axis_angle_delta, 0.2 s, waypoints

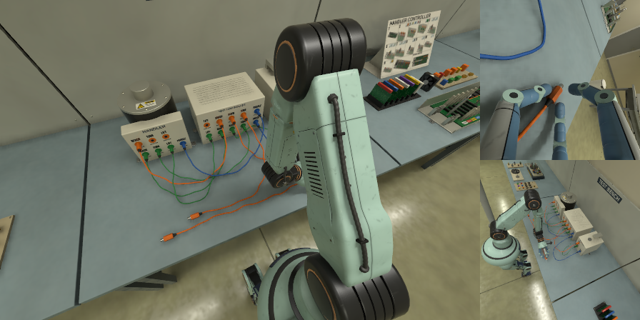R 277 -240 31, 2 -82 -57, -86 -31 41, 31, tips 0 -24 146, 21 12 147, -20 11 146. Base. Head -22 55. Camera 39 182 670, 53 -21 -82, -38 -93 0

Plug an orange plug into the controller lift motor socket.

position: 0.1 -0.2 -0.5; rotation: -0.17 -0.32 0.93 0.1; gripper: 3.1; thumb: 0.0 0.0 0.0; index: -0.1 -0.1 0.0; middle: 0.1 -0.1 0.0
